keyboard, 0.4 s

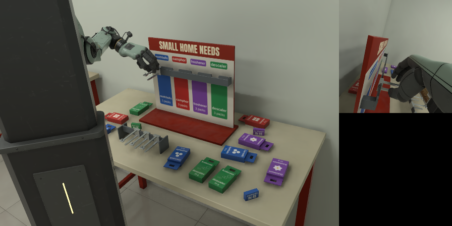R -125 492 1357, 49 87 -4, 59 -37 -72, 30, tips 20 31 148, 31 81 150, 8 81 149, -14 48 80. Base. Camera 1522, -4 47 88, 100 9 0

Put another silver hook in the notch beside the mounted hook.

> a7 r23 s14 i5 q6 j7 x12 thumb 0 8 -1 index 0 -4 -1 middle 0 -3 -1 ring 0 0 -2
